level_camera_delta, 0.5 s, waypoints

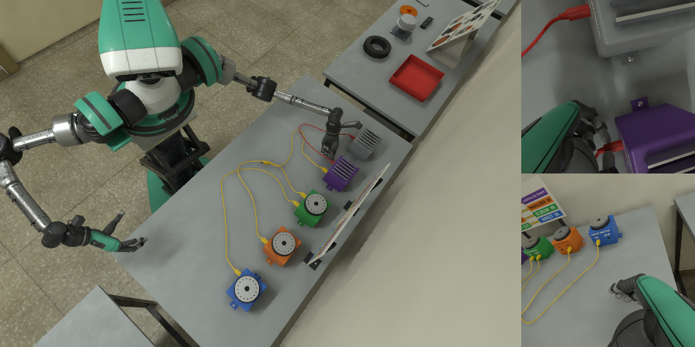R -350 1017 265, 47 57 68, 65 29 -70, 96, tips 15 -12 123, 21 106 124, 4 106 125, -13 107 122, -28 104 102. L 424 1169 630, -12 50 -86, -29 -84 -45, 4, tips 16 -33 106, 19 -59 108, 7 -45 63, -10 -43 56, -22 -42 51. Base. Camera 1207, 8 90 43, 100 -9 0

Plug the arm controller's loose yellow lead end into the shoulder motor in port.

R500500500500500500500t500500500 L499453565500500500509t500506501i499492500m500501509r500502506l501503506 B500500500
